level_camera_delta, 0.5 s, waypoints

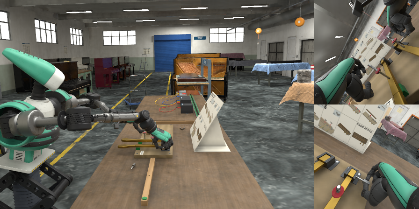R 23 488 1373, 1 98 22, 100 0 -2, 2, tips 18 34 107, 18 56 108, 7 45 63, -10 43 56, -22 42 51. L -62 436 1578, 59 76 28, -81 57 16, 16, tips 17 -25 106, 17 -68 107, 6 -44 74, -10 -40 66, -22 -39 60. Base. Camera 1376, 0 18 98, 100 2 0

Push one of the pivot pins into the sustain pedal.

R501500513500500500499t500510496i502489492m500500501r500500500l500500500 L500500500500498500501t500500501i500500500m500500500r500500500l500500500 B500500500
